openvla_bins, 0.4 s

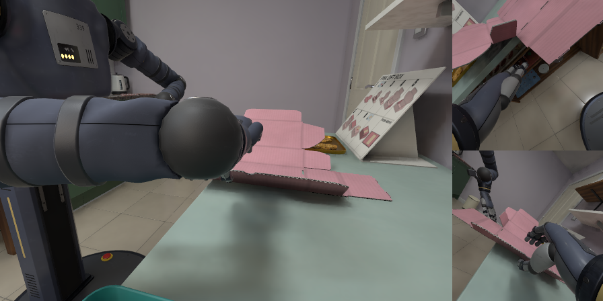R 10 22 418, 13 60 79, 20 -80 57, 46, tips 15 17 125, 21 78 125, 4 78 126, -12 80 121, -28 98 106. L -141 41 799, -9 95 30, -92 -20 34, 30, tips 56 -104 75, 27 -143 97, 4 -154 102, -17 -145 97, -40 -123 85. Base. Camera 1011, 1 -96 -27

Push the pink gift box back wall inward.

129 122 126 87 130 141 124 128 128 128 128 128 128 128 128 128 128 128 128 128 122 130 139 134 137 110 141 86 80 128 128 128 128 128 128 128 128 128 128 128 128 128 128 128 128 128 128
